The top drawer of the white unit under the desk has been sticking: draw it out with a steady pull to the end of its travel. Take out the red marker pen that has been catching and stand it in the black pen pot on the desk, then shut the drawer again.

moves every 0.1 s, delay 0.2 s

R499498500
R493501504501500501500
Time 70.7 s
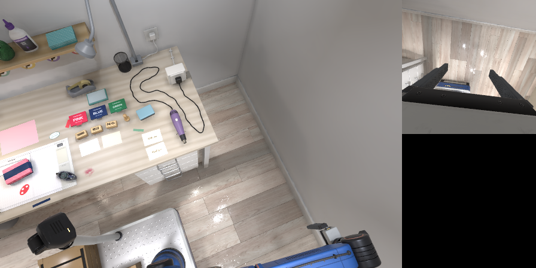C571 R629777218500600500535500406128

R483505509502499502500
R472510515504498504500
R463515520506497506500
R458519524507497507500
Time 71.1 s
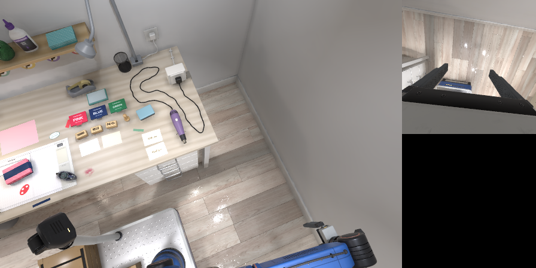C571 R620781223495600504537506407128

R454519526507497508500
R453520527507497508500
R453520527508497508500
R452519527508497508500
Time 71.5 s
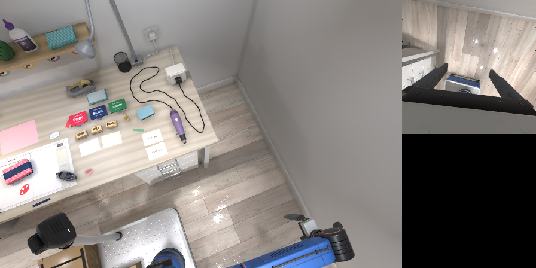C571 R604790233486598513539517410128

R452520526508497508500
R452520526508497508500
R453520526508497508460
R453519526508497508460
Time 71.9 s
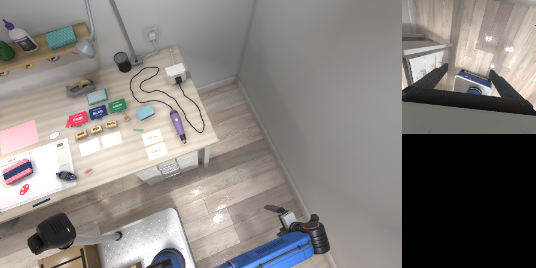C571 R581800246473593524540534415128

R453519526508497509460
R453519526507497509500
R453519526507497508460
R453519526508497508460
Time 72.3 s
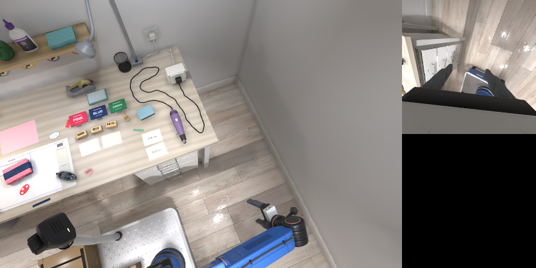C571 R561810258461586532539547421088

R453519526508496508460
R453519526508497508460
R453519526508497508463
R454519525508497508500
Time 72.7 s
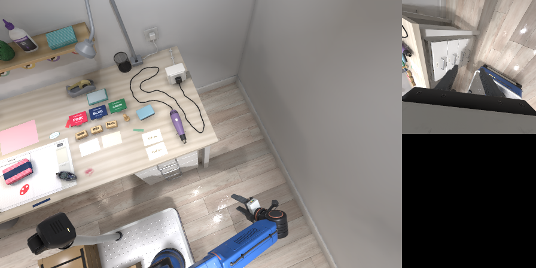C571 R544818268451578539537559428048

R454519525508497508500
R453519525508497508500
R454519525508497508500
R454519526508497508500
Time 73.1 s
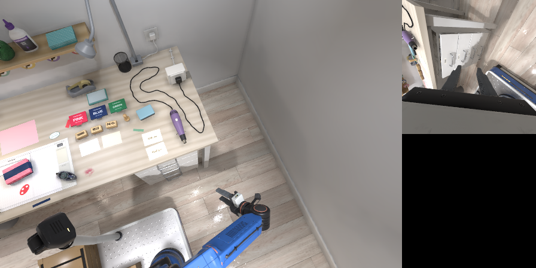C571 R522828280440566545533572438030

R454519526508497508500
R454519525508497508500
R454519525508497508500
R454519525508497508500
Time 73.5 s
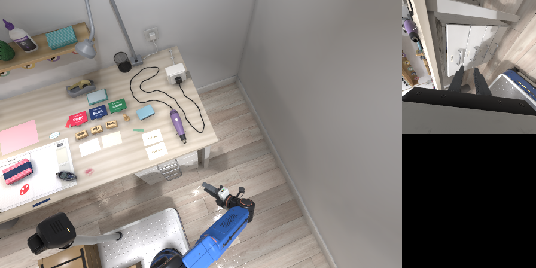C571 R504836290432555549527580447030

R454519525508497508500
R455518524507497508500
R457517523507497507500
R462516521507498507500
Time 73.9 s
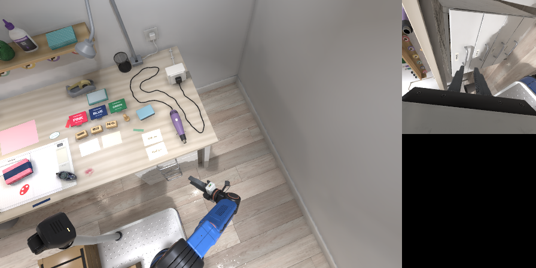C571 R485844301424541550520588458030

R468513518506498506500
R474510514505498505500
R480507510504499503500
R488504506502500502500
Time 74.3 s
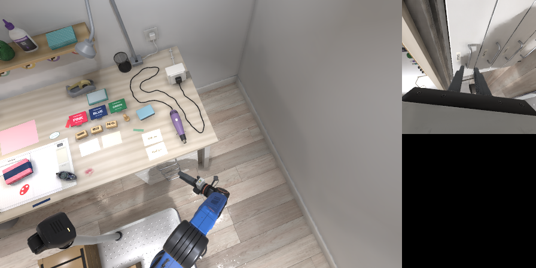C571 R471851309419530551514593466030

hold
hold
hold
hold
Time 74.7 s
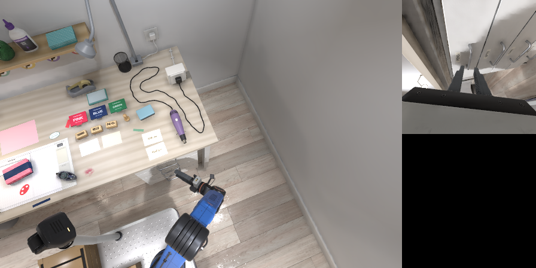C571 R468852311419528551512594468030

hold
R499497500
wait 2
R499499500
R493502505
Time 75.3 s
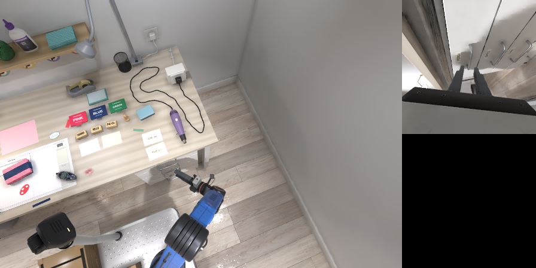C571 R468852311419528551512594468030

R485505511
R478509516
R475510518
R476510517
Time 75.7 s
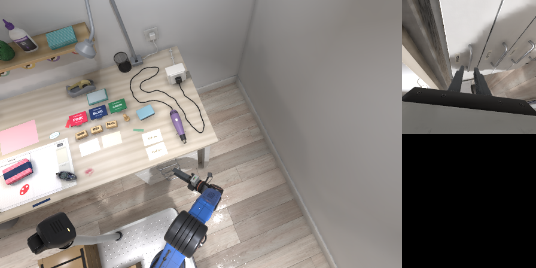C571 R462854315419528551512594468030

R480508515
R485505511
R490503507
R495500503
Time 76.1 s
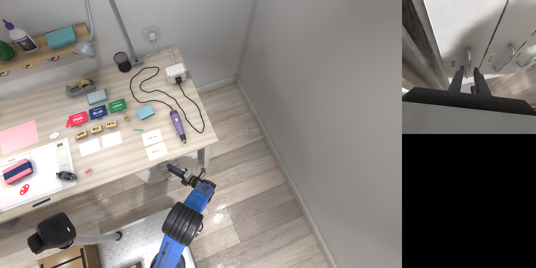C571 R454859322419528551512594467030

R498499501
hold
R500498499500500500470
hold
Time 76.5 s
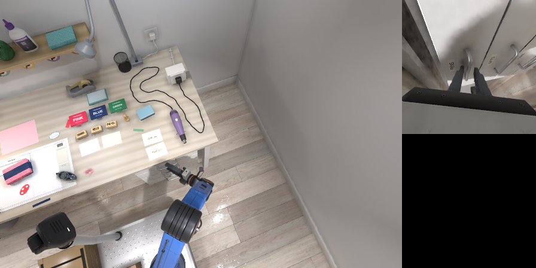C571 R452859323419528551512594467030

hold
R499498500
hold
hold
R501501497
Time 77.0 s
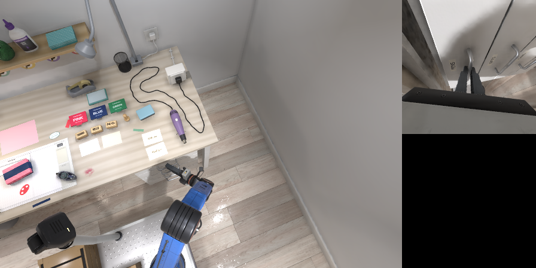C571 R452859323419528551512594468010

R503501491498500499500
R505501485495500498500
R507502481494500498500
R509502477493500497500
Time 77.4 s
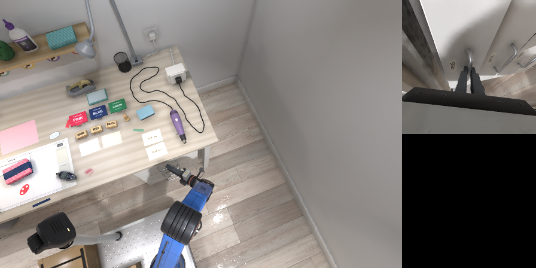C571 R454859320419530550513593466010

R510502472492500497500
R512502469490500497500
R513503465489500496500
R514503463489500496500
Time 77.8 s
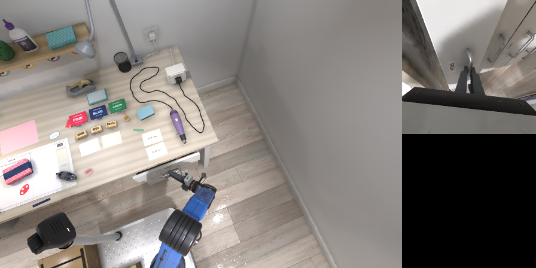C571 R458859309420538547517589457010

R515503461488500496500
R515503461488500496500
R515503461488500496500
R515503461488501495500
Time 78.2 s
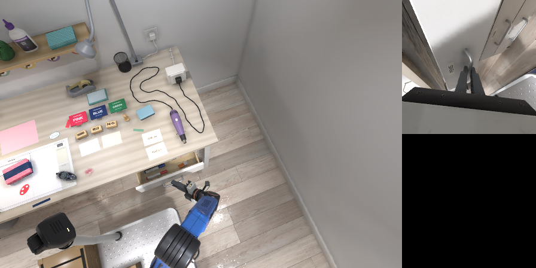C571 R464859292422549540521580444010

R515503461488501495500
R515503461488500496500
R515503461488500496500
R515503462489501496500
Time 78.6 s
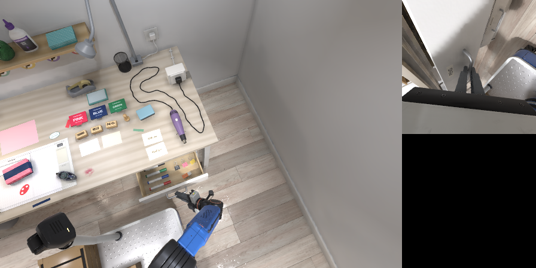C571 R470860276426559531526569432010

R514503463489501496500
R513503465489501496500
R512503467490501496500
R511502470491501497500
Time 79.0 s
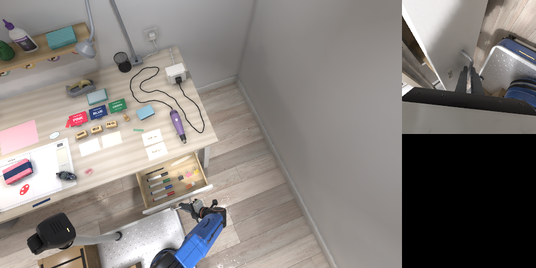C571 R476860260429567522529557423010

R510502474491501497500
R509502477492501497500
R508502480493501498500
R506501483494501498500
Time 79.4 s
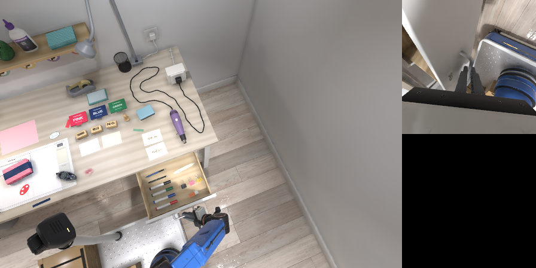C571 R480860248432572515532547417010

R505501486495501498500
R504501488496501499500
R503501491497501499500
R502501493
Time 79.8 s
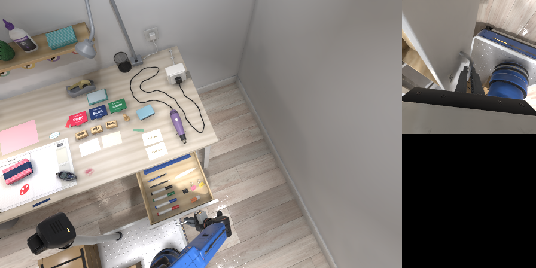C571 R483860242434574511532541415010

hold
R502501494
hold
hold
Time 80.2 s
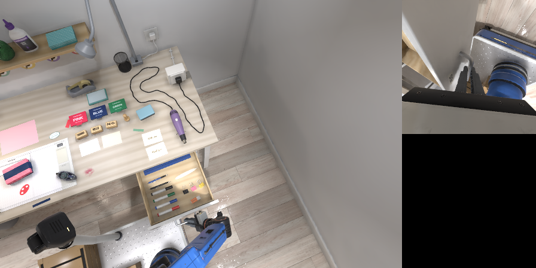C571 R483860242434574510532541415010

R500499499500500500500
hold
hold
hold
R499499500500500500500
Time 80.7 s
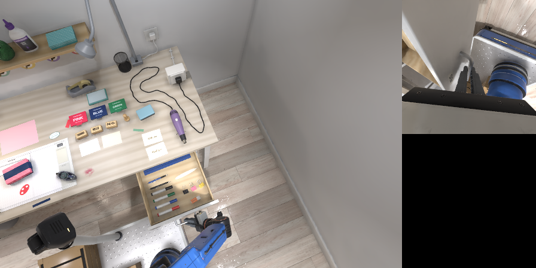C571 R483860242434574511533541415010

hold
hold
hold
R499499500500500500515
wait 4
R500498500
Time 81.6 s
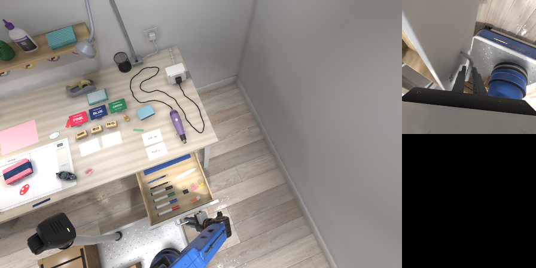C571 R482860242434574510533541415025

R502496499
R508490495498501500500
R514481492497501499500
R515469495496501496500
R511460499495500493500
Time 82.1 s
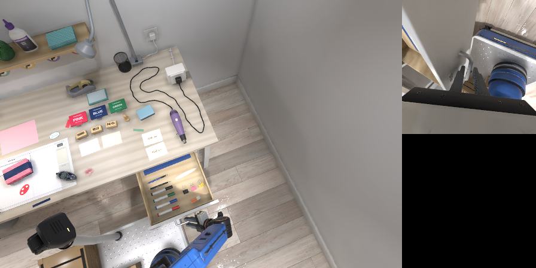C571 R485858241434574510532540414025

R503455503492501490500
R495456507490501487500
R487463515489501485500
R481473524490502486507
